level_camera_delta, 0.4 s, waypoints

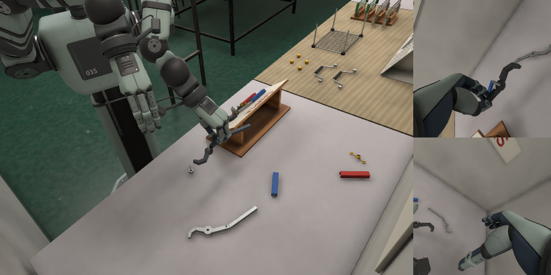R -153 344 446, 0 100 0, 39 0 -92, 81, tips 13 -10 103, 18 89 104, 3 89 105, -11 90 102. L -27 521 531, 10 99 6, -78 4 62, 4, tips 11 -30 104, 19 -47 105, 5 -48 105, -8 -36 47. Base. Camera 675, -7 69 72, 99 11 0

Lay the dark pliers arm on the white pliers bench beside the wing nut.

R499500500500500500500 L434543460499518500496t502486495i500508497m500508496r500501501 B501500500
